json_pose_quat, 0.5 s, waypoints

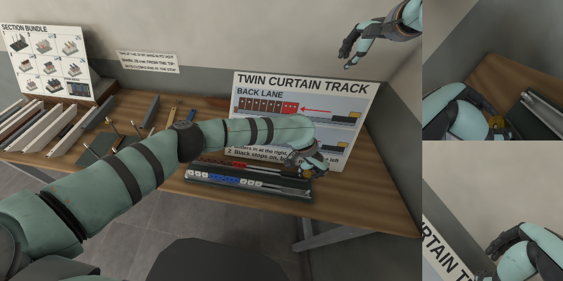R 605 -232 340, 21 2 -98, 97 9 21, 26, tips 13 20 105, 18 58 106, 4 59 105. L 427 -231 51, -1 0 -100, 8 100 0, 13, tips 17 -21 105, 13 -56 105, 5 -38 52. Base. Head 12 46. Camera 122 14 549, 61 14 -78, 20 -98 -2
{"right": {"position": [0.605, -0.232, 0.340], "rotation": [0.070, 0.669, 0.736, 0.076], "gripper": 0.026, "thumb": [0.013, 0.020, 0.105], "index": [0.018, 0.058, 0.106], "middle": [0.004, 0.059, 0.105]}, "left": {"position": [0.427, -0.231, 0.051], "rotation": [0.007, -0.041, -0.999, 0.001], "gripper": 0.013, "thumb": [0.017, -0.021, 0.105], "index": [0.013, -0.056, 0.105], "middle": [0.005, -0.038, 0.052]}, "base": [0.000, 0.000, 0.000], "head": [0.201, 0.800]}

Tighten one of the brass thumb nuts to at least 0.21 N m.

{"right": {"position": [0.606, -0.232, 0.339]}, "left": {"position": [0.429, -0.231, 0.050], "rotation": [0.007, -0.041, -0.999, 0.000], "gripper": 0.020, "thumb": [0.017, -0.016, 0.105], "index": [0.013, -0.060, 0.105], "middle": [0.005, -0.038, 0.053]}, "head": [0.204, 0.799]}
